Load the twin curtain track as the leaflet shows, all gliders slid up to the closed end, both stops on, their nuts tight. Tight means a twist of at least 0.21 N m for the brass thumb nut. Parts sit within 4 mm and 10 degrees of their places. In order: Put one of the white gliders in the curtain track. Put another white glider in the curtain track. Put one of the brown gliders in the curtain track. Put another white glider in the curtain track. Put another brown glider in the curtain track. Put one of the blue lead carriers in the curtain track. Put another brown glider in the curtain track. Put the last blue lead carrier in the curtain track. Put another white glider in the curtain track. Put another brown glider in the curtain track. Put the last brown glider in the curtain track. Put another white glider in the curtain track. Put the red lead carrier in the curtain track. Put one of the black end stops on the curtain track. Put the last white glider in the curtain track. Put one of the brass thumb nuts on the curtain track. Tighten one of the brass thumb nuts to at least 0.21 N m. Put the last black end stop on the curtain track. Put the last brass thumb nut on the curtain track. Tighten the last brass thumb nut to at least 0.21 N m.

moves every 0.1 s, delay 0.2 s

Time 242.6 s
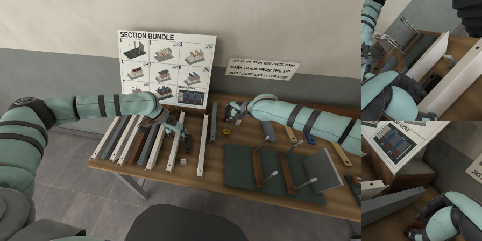C552 R552630357474597501482494598009t513528605i518550606m503551605e608566276 L494630328503600498402504520022t513478605i517444606m504443605e405568308 E512546

Rt500505500i500494499 Lt500498499i500503499m500501499
Rt500503500i500496499m500495500 Lt501494498i500504498m500501499
Rt500500499i500498499m500495500 Lt501491497i500506498m500502499
Rt500504499i500496499m501500500
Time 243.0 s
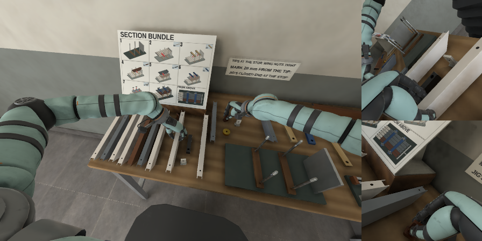C552 R552630357474597502482494598003t513531605i518545606m503547605e608566276 L494630328503600499402504520016t513476605i517447605m504446605e405568308 E512546

Rt501509497i499494498m500500499
Rt501514496i499491497m500499499
Rm500498499
Rt501511497
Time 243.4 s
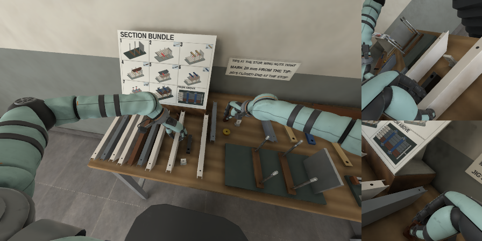C552 R552630357474597501482494598001t513532605i518545606m503546605e608566276 L494630328503600498402504520014t513475604i518448605m504447605e405568308 E512546

Rm500497498
hold
L500498498
hold
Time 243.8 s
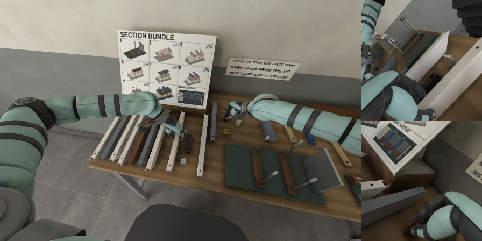C552 R552630357474597501482494598000t512533605i518545606m503546605e608566276 L494630328503600499402504520014t513475604i518448605m504447605e405568308 E512546

hold
R500494499 L500497499
R501489499
R501483498 L501497498t501492498i500506498m500503499
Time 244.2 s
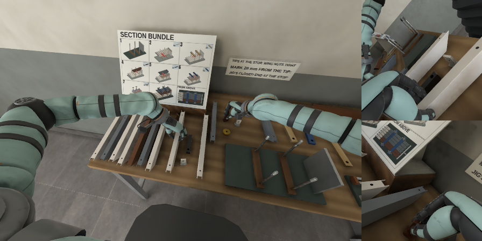C552 R552630357474597501481494598000t512533605i518545606m503546605e608566276 L494630328503600498402504520014t513475604i518448605m504447605e405568308 E512546

R500478497 L501496498
R500475497 L502496498500501500500
R501473496500501500500 L503497498500502500500
R504466494500505500500 L504497498500502500500
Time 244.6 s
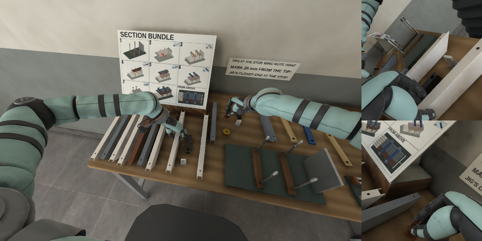C552 R552622357474597502482493598000t512533605i518545606m503546605e610563275 L494630328503600498402504520014t513475604i518449605m504448605e405567308 E512546

R507459490499508500500t503511496i499491496 L504497498500502500500i499504499m500501499
R508455488499509500500 L504498498500502500500i499503499
R509456487500510500500e509471492 L505498498500502500500
R511460483500510500500 L506498498500502500500t500488497i500501500m500500501
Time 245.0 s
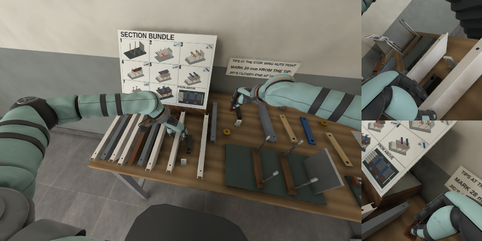C552 R555604353475597504492494599000t512533605i518545606m503546605e615552272 L495630328503600498403504524015t513478605i517451604m504450604e407568308 E512546

R513466478499509500500 L506498497500502500500
R516473470499509501500 L507498497500502500500t500486497i500502500
R519479463499509501500 L507498497500502500500i500502499
R519482460499509500500 L507498497i500502499
